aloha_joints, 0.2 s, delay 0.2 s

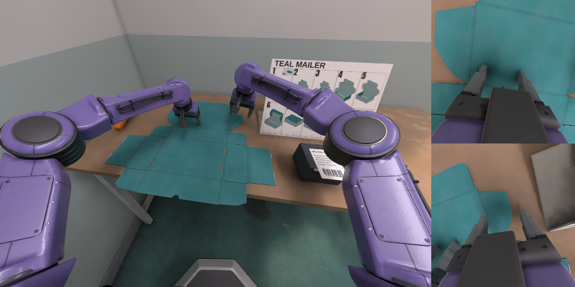R joints 115 10 63 50 -46 -87 78, 706 -108 58, 38 -3 -93, -27 -96 -8, 72. L joints 116 20 60 67 -53 -72 53, 692 121 20, 42 -7 -90, -16 -99 0, 69. Torso joints 506. Base. Head 1 45. Camera 130 0 425, 71 1 -70, 1 -100 0
[2.031, 0.356, 1.055, 1.169, -0.924, -1.263, 0.930, 0.74, 2.009, 0.167, 1.098, 0.864, -0.800, -1.516, 1.359, 0.77, 0.506, 0.000, 0.000, 0.000, 0.012, 0.781]

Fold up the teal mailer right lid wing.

[2.020, 0.359, 1.051, 1.171, -0.912, -1.272, 0.924, 0.74, 2.002, 0.156, 1.098, 0.846, -0.797, -1.520, 1.354, 0.77, 0.505, 0.000, 0.000, 0.000, 0.012, 0.780]
